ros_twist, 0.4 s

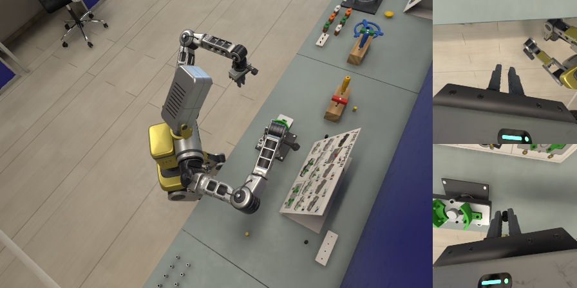R 421 -188 185, 0 0 -100, -39 -92 1, 14. L 375 241 197, -1 0 -100, -86 -51 0, 16. Base. Camera 210 -689 1316, -2 48 -88, 97 -19 -13

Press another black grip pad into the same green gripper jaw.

right_twist: {linear: {x: 0.053, y: 0.208, z: 0.018}, angular: {x: 0.00, y: -0.01, z: 1.13}}
right_gripper: {position: 0.000}
left_twist: {linear: {x: 0.000, y: 0.000, z: 0.000}, angular: {x: 0.00, y: 0.00, z: 0.00}}
left_gripper: {position: 0.016}
cmd_vel: {linear: {x: 0.000, y: 0.000}, angular: {z: 0.000}}
